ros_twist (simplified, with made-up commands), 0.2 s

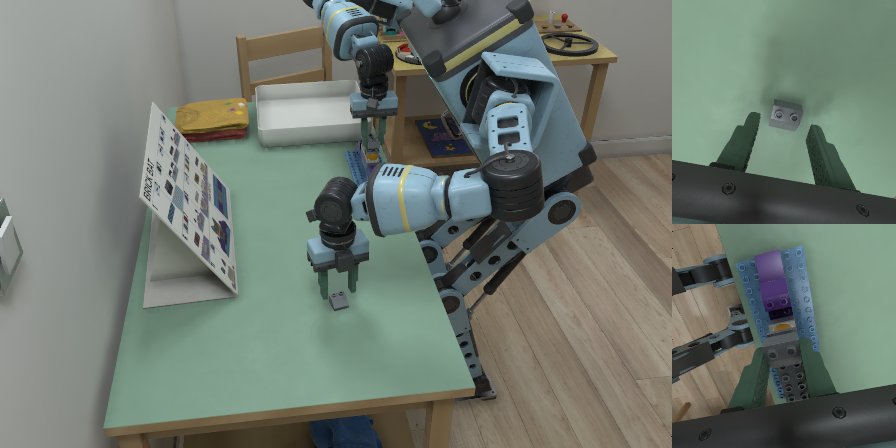R 298 3 122, 0 0 -100, 100 2 0, 31. L 446 474 43, 0 0 -100, -97 -23 -1, 48. Base. Camera 559 1457 893, -9 -81 -57, -99 12 -1

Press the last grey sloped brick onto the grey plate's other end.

right_twist: {linear: {x: 0.002, y: -0.005, z: -0.019}, angular: {x: 0.00, y: 0.00, z: 0.00}}
right_gripper: {position: 0.000}
left_twist: {linear: {x: -0.003, y: 0.000, z: -0.071}, angular: {x: 0.00, y: 0.00, z: 0.02}}
left_gripper: {position: 0.048}
cmd_vel: {linear: {x: 0.000, y: 0.000}, angular: {z: 0.00}}
